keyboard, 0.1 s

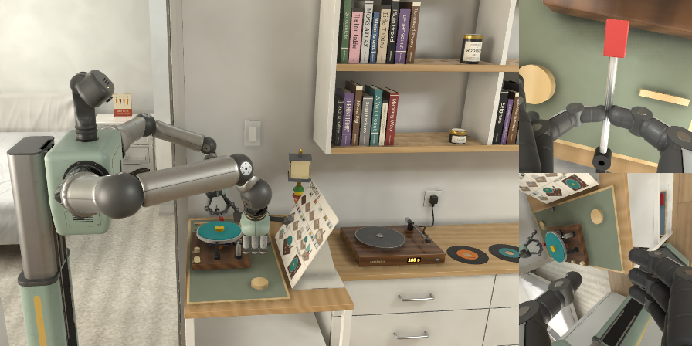R -2 618 1279, -1 79 61, 1 61 -79, 50, tips 0 -35 145, 23 33 147, 0 33 147, -23 33 146. L -158 882 2042, 16 96 -21, -96 11 -24, 1, tips 0 12 128, 23 -88 140, 0 -6 130, -23 -82 143. Base. Camera 954, 1 32 95, 100 -2 0

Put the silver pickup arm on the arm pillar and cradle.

R> x1 L> d1 r18 s17 e3 x1 thumb 0 -1 -1 index 0 1 1 middle 0 2 -2
